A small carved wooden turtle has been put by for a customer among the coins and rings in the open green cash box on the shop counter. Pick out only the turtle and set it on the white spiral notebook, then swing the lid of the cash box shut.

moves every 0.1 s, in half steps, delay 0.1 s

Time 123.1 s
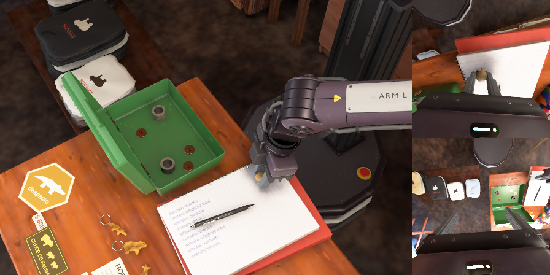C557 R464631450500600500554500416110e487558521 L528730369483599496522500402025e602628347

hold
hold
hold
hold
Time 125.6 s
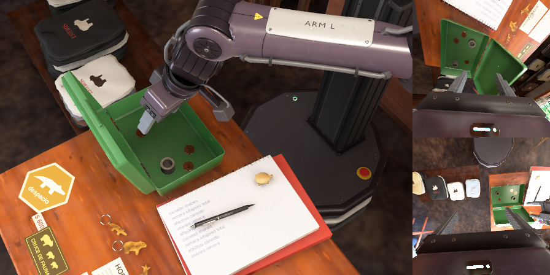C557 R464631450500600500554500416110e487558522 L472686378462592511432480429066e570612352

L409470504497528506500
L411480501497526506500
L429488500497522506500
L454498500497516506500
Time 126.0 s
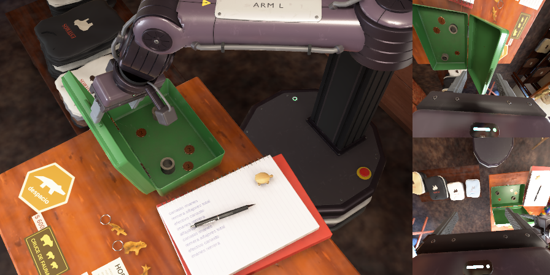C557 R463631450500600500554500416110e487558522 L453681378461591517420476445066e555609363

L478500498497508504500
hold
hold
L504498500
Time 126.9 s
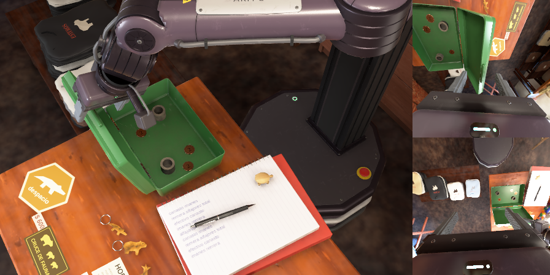C557 R464631450500600500554500416110e487558522 L450682378460590517419474448066e552609365

hold
L499522498
L494548497
L495560496
L499556498500500500487
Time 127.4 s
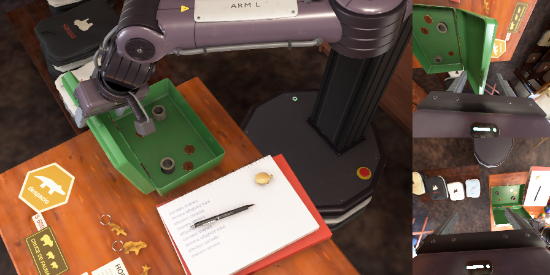C557 R464631450500600500554500416110e487558522 L449689377461590517419474448066e550613368

L526528513e514510488
L554496532496500502482
L572482540490500508500
L579488548485498510500
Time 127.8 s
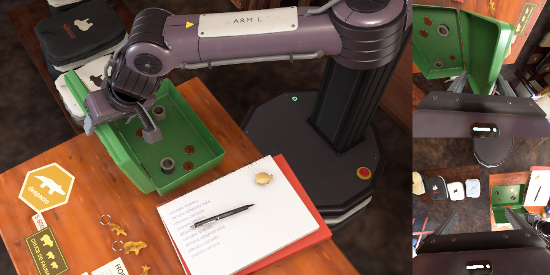C557 R463631450500600500554500416110e487558522 L455693381459590515419472448058e559614360

L577502549481496515500
L568510545478498519500
L565518540479498520500
L561522537478496521500e534516483
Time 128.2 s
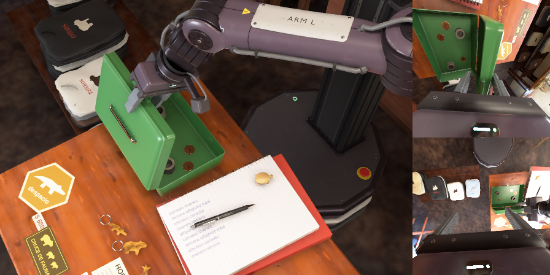C557 R464631450500600500554500416110e487558522 L469693390450586503424457452048e569616354

L559532534478496521500
L555540534478496523500
L550550532480496522500e506530506
L541556530480494522500
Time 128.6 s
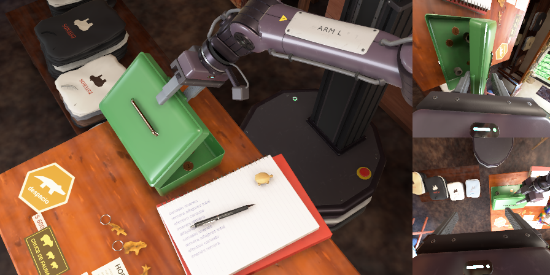C557 R464631450500600500554500416110e487558521 L482700398436576487434437458048e576621351

L536558524485494515500
L530556518490496508500
L522546511e466504521
L516536509
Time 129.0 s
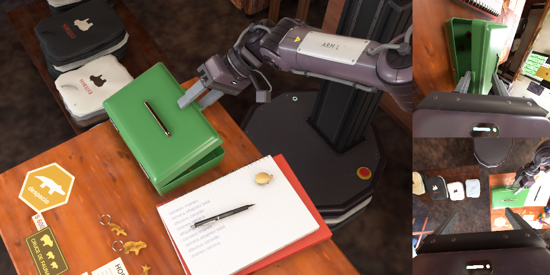C557 R464631450500600500554500416110e487558521 L490713403429566476443426464048e571625355

L511526508
L511522508
L514518508
L516516509
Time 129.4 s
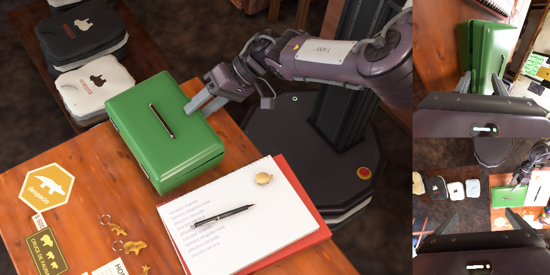C557 R464631450500600500554500416110e487558521 L492720405429566476443426464048e566626358

L510508506
hold
hold
hold
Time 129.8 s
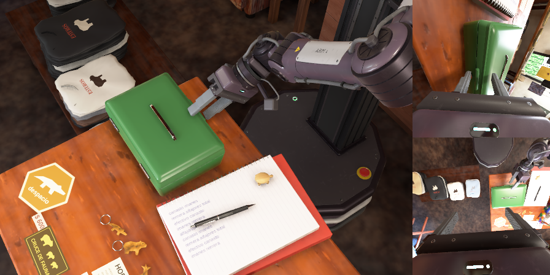C557 R464631450500600500554500416110e487558521 L494723406429566476443426464048e565627359

L514482508503500496514
L525464516505500493532
L525456516508500486500
L522454515513500482540e572534477
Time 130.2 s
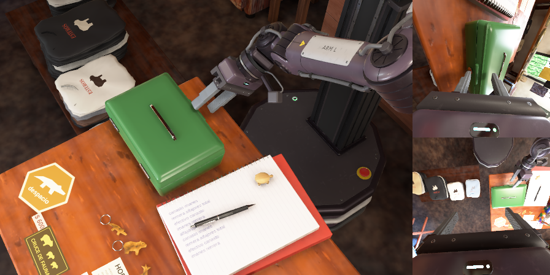C557 R464631450500600500554500416110e487558521 L498717409433571479439431461058e573628355

L520446512514500479540
L519440510512500480500e536542503
L518442508511500483524
L516448509509500484500
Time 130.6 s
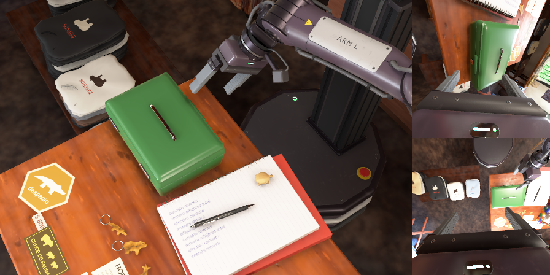C557 R464631450500600500554500416110e487558521 L502704411444581487430444456110e582636354

L513462507507498487500
L506482503
L502496504501500497500
hold
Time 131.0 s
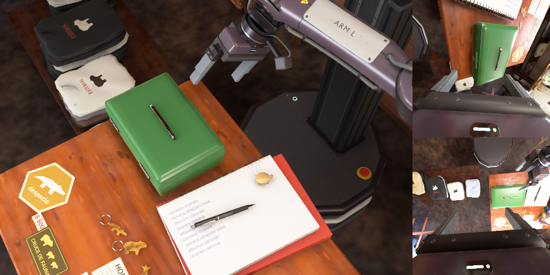C557 R464631450500600500554500416110e487558521 L503699411449585489427450453110e579637355

hold
hold
hold
hold
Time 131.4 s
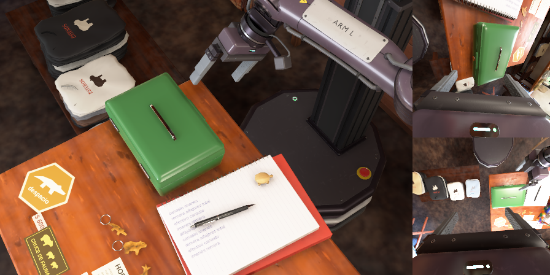C557 R464631450500600500554500416110e487558521 L503699411449585489427450453110e579637355

L503498501
hold
hold
hold
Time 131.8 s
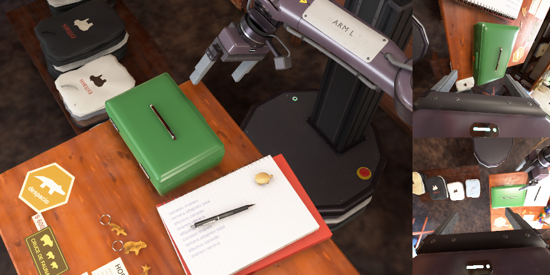C557 R464631450500600500554500416110e487558521 L503699411449585489427450453110e579637355

done
